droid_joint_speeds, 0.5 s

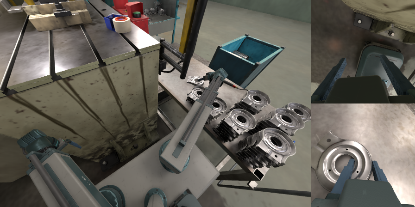R joints 70 96 98 32 -63 -53, 391 -794 795, 59 -27 -76, -42 -91 -1, 40. L joints 21 3 7 0 -96 0, 411 307 739, -10 -4 -99, 35 -94 1, 80. Torso joints 487. Camera 21 -41 1428, 49 -33 -81, -56 -83 0

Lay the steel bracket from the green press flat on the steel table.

[0.00, 0.000, 0.000, 0.00, 0.00, 0.00, 0.15, 0.00, 0.000, 0.000, 0.00, 0.00, 0.00, 0.00, 0.000]
